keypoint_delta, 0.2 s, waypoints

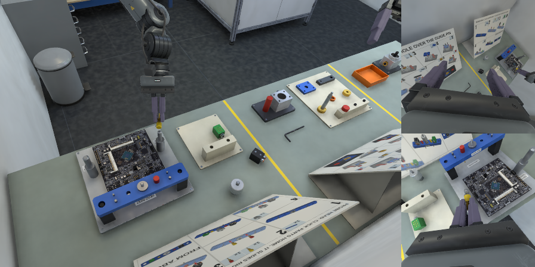R -83 602 525, 6 71 -70, -100 0 -8, 9. L 472 324 534, -33 66 -67, -94 -15 32, 94. Base. Camera 1563, 5 79 62, 100 -7 0

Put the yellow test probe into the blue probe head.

R505484501499502504517502504
